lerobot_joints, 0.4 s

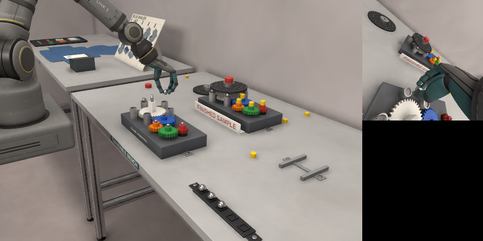R joints -52 28 -51 119 8 11 27, 509 10 119, 0 0 -100, 92 -39 0, 11, tips 12 26 104, 18 49 106, 3 50 105. Torso joints 575. Base. Camera 15 -911 457, 47 79 -40, 86 -52 0
{"j1.pos": -52.3, "j2.pos": 27.6, "j3.pos": -51.1, "j4.pos": 119.1, "j5.pos": 7.7, "j6.pos": 10.9, "j7.pos": 26.6, "grip.pos": 13, "thumb_x.pos": 12.0, "thumb_y.pos": 25.9, "thumb_z.pos": 104.2, "index_x.pos": 17.5, "index_y.pos": 48.5, "index_z.pos": 105.5, "middle_x.pos": 2.9, "middle_y.pos": 50.0, "middle_z.pos": 105.0, "t1.pos": 575.2, "forward.pos": 0.0, "left.pos": 0.0, "turn_left.pos": 0.0}

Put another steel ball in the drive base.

{"j1.pos": -50.5, "j2.pos": 30.7, "j3.pos": -47.8, "j4.pos": 119.0, "j5.pos": 9.4, "j6.pos": 8.0, "j7.pos": 27.5, "grip.pos": 0, "thumb_x.pos": 13.2, "thumb_y.pos": 35.5, "thumb_z.pos": 101.4, "index_x.pos": 17.0, "index_y.pos": 40.9, "index_z.pos": 102.9, "middle_x.pos": 3.2, "middle_y.pos": 48.1, "middle_z.pos": 104.3, "t1.pos": 575.2, "forward.pos": -0.1, "left.pos": -0.1, "turn_left.pos": 0.0}
